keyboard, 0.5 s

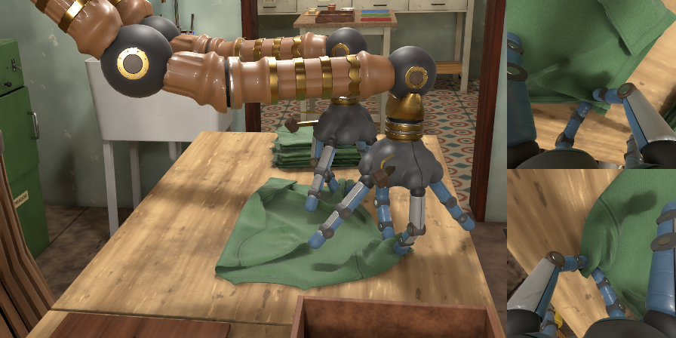R 221 482 970, -4 100 -2, -28 0 96, 13, tips 0 -21 177, 143 0 160, 1 11 178, -141 0 162. L 169 483 1215, 0 100 0, -84 0 54, 13, tips 0 18 175, 142 0 161, 0 -15 174, -139 0 164. Camera 500, -1 34 94, 100 3 0

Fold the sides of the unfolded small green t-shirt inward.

R> z3 L> x13 thumb 0 -6 -2 index -12 0 8 middle 0 6 -3 ring 9 0 7
